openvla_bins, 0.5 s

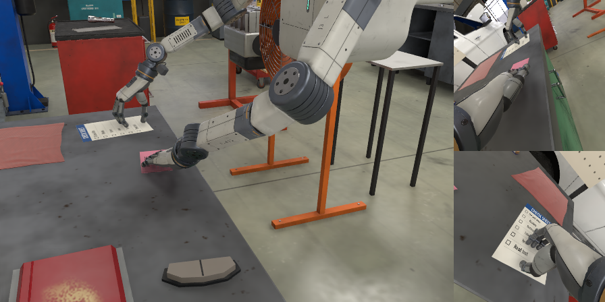R -292 -95 1316, 5 90 44, -89 23 -38, 40, tips 15 20 124, 21 74 125, 4 74 125, -12 75 122, -28 77 109. L -117 81 1037, -3 80 60, 60 49 -63, 29, tips 56 -104 74, 26 -141 100, 4 -154 101, -18 -145 97, -40 -123 85. Camera 1359, 0 -91 -42

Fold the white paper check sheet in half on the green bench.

128 128 128 128 128 128 112 128 128 128 128 128 128 128 128 128 128 128 128 128 128 128 142 146 90 128 128 128 75 128 128 128 128 127 127 128 130 130 128 127 128 128 128 128
